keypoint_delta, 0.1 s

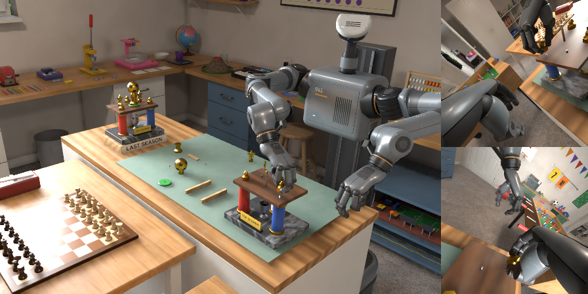R 197 601 1079, 2 100 -2, 49 -2 -87, 17, tips 17 31 123, 25 64 124, 6 65 124, -14 43 56. L 379 617 981, 0 100 0, 89 0 47, 35, tips 17 -21 123, 26 -72 124, 6 -72 124, -13 -40 66. Base. Camera 799, 1 40 91, 100 -2 0

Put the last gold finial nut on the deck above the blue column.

R498503500507499487493500512t502520493i499488496m500488495r500500500 L500500500496500498504500503t500500500i500500501m500499500r500500500 B500500500
